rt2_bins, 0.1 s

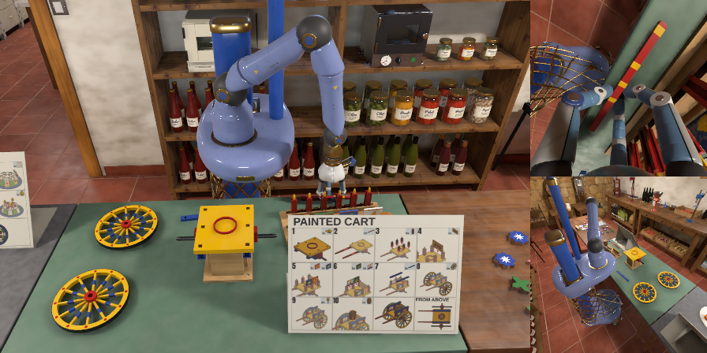R 182 324 15, 0 0 -100, 100 0 0, 16, tips 0 -18 147, 14 8 147, -11 7 147. Base. Camera 1284 90 937, -80 1 -60, 3 100 -2

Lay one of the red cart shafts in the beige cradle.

0 128 128 127 128 128 128 232 128 128 128 128 128 128 130 127 128 128 128 128
